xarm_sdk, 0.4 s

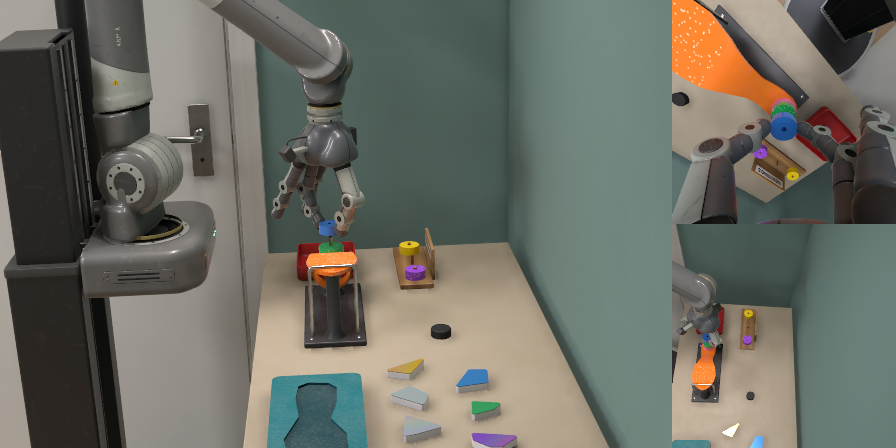R 378 -6 145, 0 0 -100, -66 75 0, 33, tips 0 -29 176, 30 106 172, 0 27 178, -30 95 176. Camera 374 -1842 755, 1 95 -32, 100 -2 -4
arm.set_servo_cartesian([377.8, -6.5, 145.2, 179.9, -0.2, -139.0])
arm.set_gripper_position(183)
arm.move_thumb(0.0, -29.4, 175.6)
arm.move_index(30.3, 106.0, 171.5)
arm.move_middle(0.0, 26.7, 177.9)
arm.move_ring(-30.3, 95.0, 176.0)

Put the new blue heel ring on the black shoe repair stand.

arm.set_servo_cartesian([377.8, -7.7, 141.1, 179.9, -0.2, -138.9])
arm.set_gripper_position(99)
arm.move_thumb(0.0, -21.7, 173.6)
arm.move_index(30.3, 105.6, 171.7)
arm.move_middle(0.0, 15.0, 174.7)
arm.move_ring(-30.3, 94.9, 176.0)
